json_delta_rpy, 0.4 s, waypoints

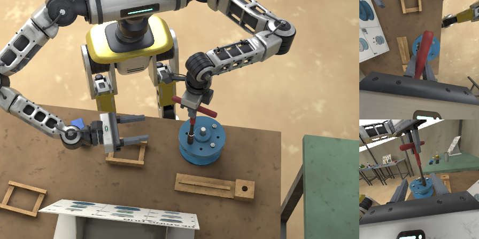R 391 -64 1010, 10 100 0, 100 -10 -1, 60. L 406 86 1070, 1 0 -100, -75 66 0, 17. Base. Camera 1249 -288 2466, -50 20 -84, 28 96 6

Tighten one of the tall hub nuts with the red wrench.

{"right": {"position": {"x": 0.4, "y": 0.1, "z": 0.4}, "rotation": {"roll": 0.1, "pitch": -0.2, "yaw": -0.1}}, "left": {"position": {"x": 0.0, "y": 0.1, "z": -3.0}, "rotation": {"roll": 0.1, "pitch": -0.1, "yaw": 4.1}, "grip": 0.00}, "base": {"forward": -0.2, "left": 0.0, "turn_left": 0.0}}
